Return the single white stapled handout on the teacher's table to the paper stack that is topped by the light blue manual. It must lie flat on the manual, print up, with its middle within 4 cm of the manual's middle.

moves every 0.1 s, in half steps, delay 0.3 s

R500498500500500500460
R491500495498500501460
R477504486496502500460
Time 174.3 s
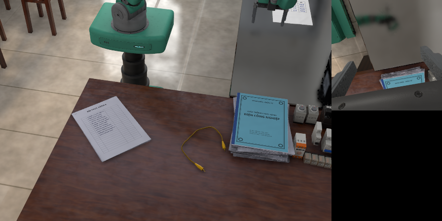C545 R610750633500600500598500480110e554677653

R455508473493504499490
R431516459491506499500
R418522447487508499500
R410524444485508500500
R408522443485506500500
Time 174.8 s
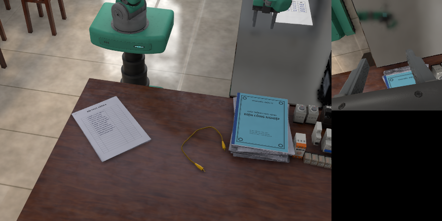C545 R601753627500600496597499478064e548673655

R405524442485508500500
R403524442483508500500
R406526443483508500500
R405524442483508500500
R406524439485508500500
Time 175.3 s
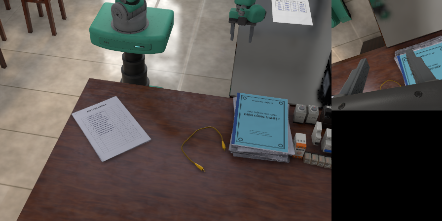C545 R576761612502598482595493471064e534668657

R407526441486508502500
R405524442484508502500
R405524442483508500500
R405526442483508500500
R405526442485508500500
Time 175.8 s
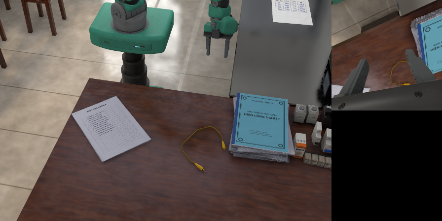C545 R550769596500595469593488465064e523669655

R407524441485508500500
R405524442483510500500
R405524442483510500500
R404524440483508500500
R406526439483508500500
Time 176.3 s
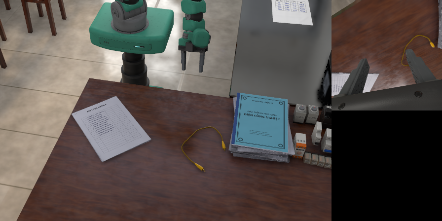C545 R524777581499590457590482460064e513673647

R406524439482508499500
R403524442485510500500
R403524442485510500500
R406524439483508500500
R407526441483508500500
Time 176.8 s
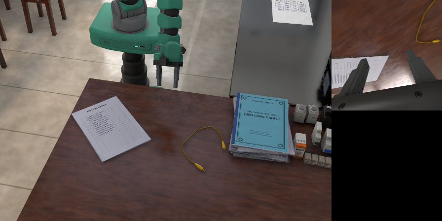C545 R498785565496583445586475456064e503679634

R405524442482508499500e462546444
R405524442484508498500e460548443
R408528443485508500500e454550441
R414532447485508500500
R420536453489506500500
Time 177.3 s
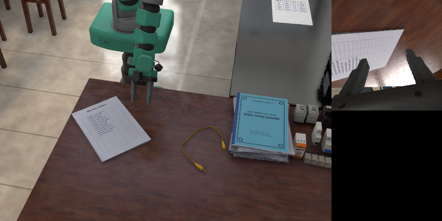C545 R472792549492575435583468454064e490690618

R437542463494504500500
R455542473496502500500
R476530484
R491520493
R497508499
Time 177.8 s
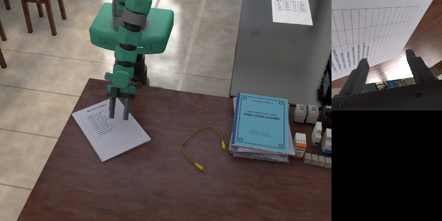C545 R453803538489571430580464452064e477702604

R498500501
hold
hold
hold
hold
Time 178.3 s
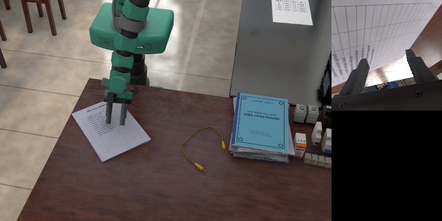C545 R451806537490570429580464453064e476706602

hold
R501494502
hold
hold
R500496500
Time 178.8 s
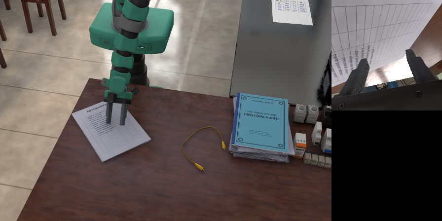C545 R452806537490570429580464452064e476705602

hold
R501498502
R503504501
R504506500
R502506499
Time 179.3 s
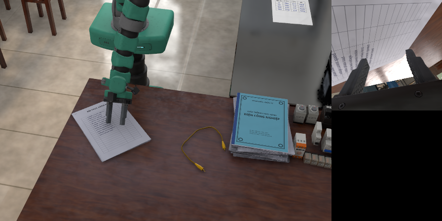C545 R452806538490570429580464452064e476705602

R500506500
R499506503
R495506504
R488506507
R477506512
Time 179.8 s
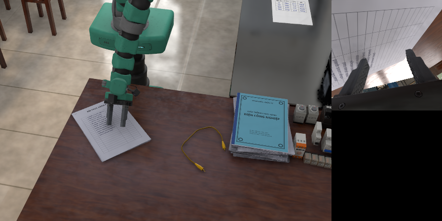C545 R452809537489570429580464452064e477708601

R462508518
R448508521502500499500
R435506526
R433506527
R441506526
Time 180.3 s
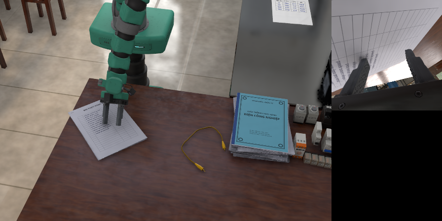C545 R445810541490569429581464453062e471708601

R454506521
R467506515
R481506508
R489506505
hold
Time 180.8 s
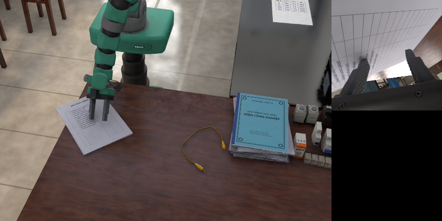C545 R432810547490570429581464453062e457707602

hold
R500498500500500500500
R496496502502500499500
R493494505502500495500
R487486512500498489500
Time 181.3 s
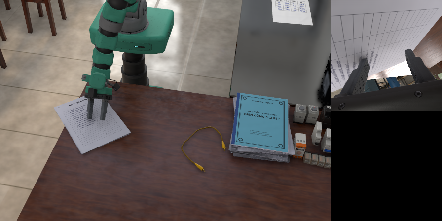C545 R431810547490570429581465453063e457707602

R483478516497496486500
R473474524494492479500
R465472531492490471500
R458470534491488467500
R457470537490486465500e329502568
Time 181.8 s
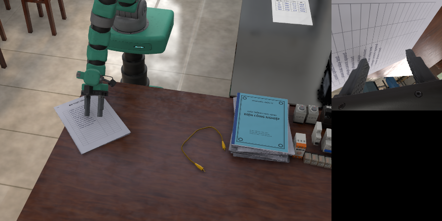C545 R427806551499569428578456456064e440702607

R449474540489484463500e335514572
R447480545489484463500e354526566
R444488549489486463500e377536554
R442490549489486463500
R441496550489486463500
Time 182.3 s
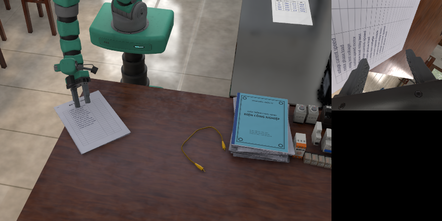C545 R415800561528558424564430470064e398703624

R443502551489486463500
R441502550489486463500
R442504549489486463500
R451512544489486463500
R462524535489488463500
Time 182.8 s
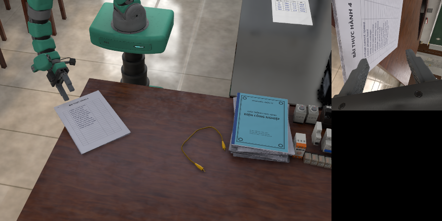C545 R399800574555537425540410485064e372717635

R477536524490488465500
R489544515489488468500
R499546507491492473500
R503538501494494479500
R506526498495498487500
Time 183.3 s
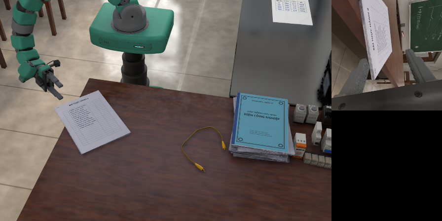C545 R391808583572511432511401496064e352744645

R507516495498500494500
R505504496499500498500
hold
hold
R511496491
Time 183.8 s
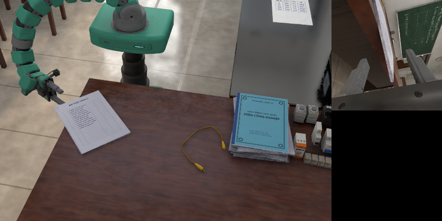C545 R392815583575500434500400500064e349759646

R523496482
R535496470
R540494466
R535496470
R523496482
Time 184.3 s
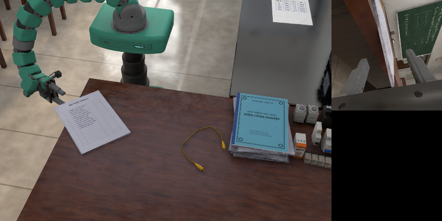C545 R396815579575500434500400500064e352758641

R510496492
R504496498
R500496500500500500460
R500496500500500500460
R500498500500500500460
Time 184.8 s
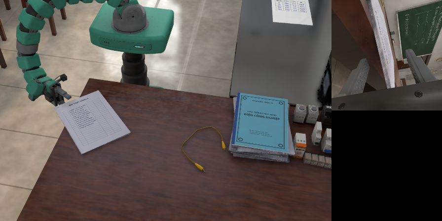C545 R401815574575500434500400500064e355757636

R501498502500500500469
hold
hold
hold
hold
